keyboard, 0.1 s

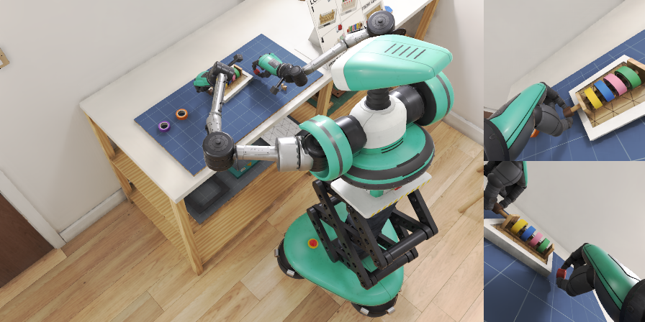R 32 1260 1280, -37 82 44, -62 -57 54, 6, tips 15 32 124, 15 63 125, 6 45 63, -10 43 56, -22 41 51. L -155 1255 1166, 3 100 3, 75 0 -66, 8, tips 15 -30 124, 15 -61 125, 6 -45 62, -10 -43 56, -22 -42 51. Base. Camera 2105, -2 83 56, 100 2 0

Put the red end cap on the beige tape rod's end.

R> x6 L> f1 w1 x8
